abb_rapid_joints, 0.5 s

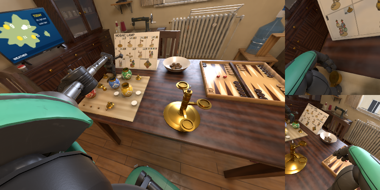R joints 83 64 -40 96 112 -80 -4, 512 -229 346, -10 37 -92, 73 66 19, 96, tips 15 -12 123, 21 106 124, 4 106 125, -13 107 122, -28 104 102. L joints 73 53 -50 27 45 -52 38, 575 714 25, 0 0 -100, -50 -87 0, 39, tips 15 -20 125, 23 -74 126, 6 -74 126, -10 -40 66, -21 -39 60. Torso joints 190. Base. Head 35 37. Camera 153 51 476, 52 46 -72, 57 -81 -11
T_ROB_R: MoveAbsJ [82.8,64.4,-39.6,96.4,112.3,-80.0,-3.5], vmax, fine, tool0;
T_ROB_R: g_MoveTo 96.0;
T_ROB_R: Set_thumb [15.0,-12.0,123.1];
T_ROB_R: Set_index [21.1,105.6,124.2];
T_ROB_R: Set_middle [4.0,106.2,125.3];
T_ROB_R: Set_ring [-12.5,106.7,121.6];
T_ROB_R: Set_little [-28.1,104.4,102.2];
T_ROB_L: MoveAbsJ [73.3,53.3,-49.6,27.2,45.2,-52.1,38.1], vmax, fine, tool0;
T_ROB_L: g_MoveTo 39.5;
T_ROB_L: Set_thumb [15.0,-19.5,124.5];
T_ROB_L: Set_index [23.4,-74.1,125.9];
T_ROB_L: Set_middle [6.1,-73.8,125.6];
T_ROB_L: Set_ring [-9.8,-40.2,66.1];
T_ROB_L: Set_little [-21.0,-39.4,59.5];
Set_torso [189.8];
Set_base [0.0,0.0,0.0];
Set_head [35.5,37.1];

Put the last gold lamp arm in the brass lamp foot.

T_ROB_R: Set_thumb [14.9,-11.9,123.1];
T_ROB_L: MoveAbsJ [72.9,53.8,-49.5,27.9,45.3,-52.3,38.4], vmax, fine, tool0;
T_ROB_L: g_MoveTo 19.1;
T_ROB_L: Set_thumb [15.2,-28.6,124.6];
T_ROB_L: Set_index [23.4,-61.0,125.9];
T_ROB_L: Set_middle [6.1,-62.5,125.7];
T_ROB_L: Set_ring [-9.9,-40.2,65.6];
T_ROB_L: Set_little [-20.8,-39.4,59.6];
Set_base [0.0,-0.1,0.0];
